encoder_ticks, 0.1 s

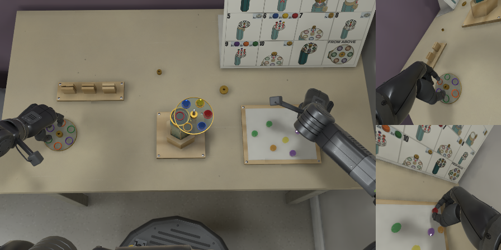R joints 98 45 -108 96 -129 61 -100, 590 -246 40, 0 -1 -100, 97 -25 0, 4, tips 15 33 124, 16 59 125, 7 44 65, -10 41 57, -21 41 52. L joints 118 108 -122 123 78 -47 -1, 353 420 52, 0 1 -100, -94 33 0, 17, tips 14 -24 124, 15 -70 125, 7 -43 74, -10 -41 66, -22 -39 59. Torso joints 227. Base. Camera 139 -16 1091, 30 7 -95, 25 -97 1
3162,2564,814,3135,584,2745,907,4,15,33,124,16,59,125,7,44,65,-10,41,57,-21,41,52,3388,3273,658,3451,2941,1508,2033,17,14,-24,124,15,-70,125,7,-43,74,-10,-41,66,-22,-39,59,227,0,0,2048

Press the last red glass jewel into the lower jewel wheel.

3190,2576,823,3160,611,2752,862,1,16,47,120,18,46,120,7,44,64,-10,41,56,-21,41,52,3388,3273,658,3451,2940,1508,2033,17,15,-24,124,15,-70,125,7,-43,74,-10,-40,66,-21,-39,59,227,0,0,2048
